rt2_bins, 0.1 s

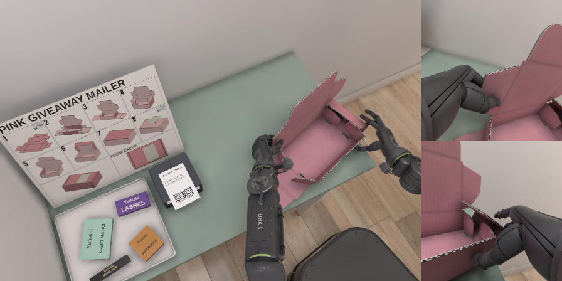R 456 -110 839, 65 19 -74, 63 -68 38, 81, tips 17 5 104, 19 99 100, 3 117 96, -11 78 101, -23 87 86. L 574 126 896, 3 -87 -50, -100 -6 5, 0, tips 14 -33 104, 18 -43 106, 4 -43 105, -11 -41 102, -23 -41 92. Base. Camera 372 501 1738, 34 -24 -91, -58 -81 0

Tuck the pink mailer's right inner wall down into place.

0 129 133 129 123 121 128 0 127 126 128 128 128 128 128 128 128 128 127 129 128 128 128 128 128 128 128 128 128 255 128 128 128 128 128 128 128 128 128 128 128 128 128 128 128 128 128 128
